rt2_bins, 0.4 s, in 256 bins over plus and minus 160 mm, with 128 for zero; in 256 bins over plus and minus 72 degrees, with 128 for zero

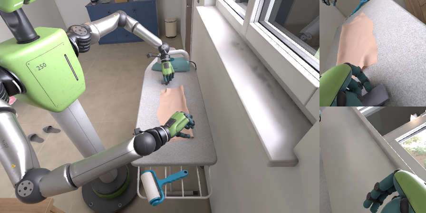R 675 38 1017, 54 46 -70, 9 80 59, 24, tips 11 9 125, 23 49 124, 6 49 123, -10 43 56, -22 42 51. L 401 461 876, 2 -5 -100, -50 86 -5, 15, tips 17 -26 106, 18 -67 108, 7 -45 63, -10 -42 57, -22 -41 52. Camera 770 -387 1547, -33 64 -69, 92 38 -8

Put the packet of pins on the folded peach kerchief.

0 128 128 128 128 128 128 189 128 128 128 128 128 128 128 128 128 128 128 128 128 128 128 128 128 139 128 128 128 255 128 128 128 128 128 128 128 128 128 128 128 128 128 127 127
